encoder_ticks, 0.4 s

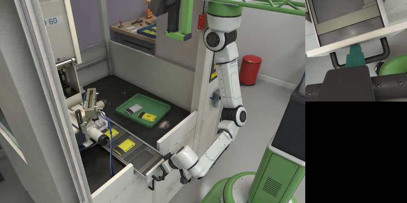R joints 2 -25 -88 83 -60 -87 99, 341 355 60, 57 -7 -82, -12 -99 0, 0. Torso joints 510. Camera -110 929 962, 55 -61 -57, -74 -67 0
2074,1759,1046,2988,1363,1057,3177,0,510

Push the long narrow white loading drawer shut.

2101,1795,1072,3019,1394,1078,3113,1,510
